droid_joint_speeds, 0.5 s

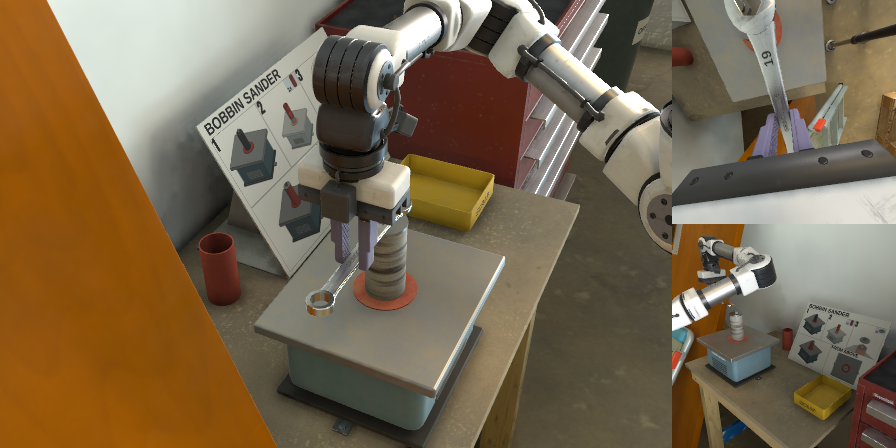R joints 27 109 -70 115 -65 99 2, 568 234 318, 0 0 -100, -100 -2 0, 19. Torso joints 604. Base. Camera 250 823 877, 40 -69 -61, -88 -48 -3

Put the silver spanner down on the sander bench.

[0.64, -0.10, 0.30, 0.41, 0.16, 0.09, -0.20, 1.00, 0.001, 0.000, 0.000, 0.000]
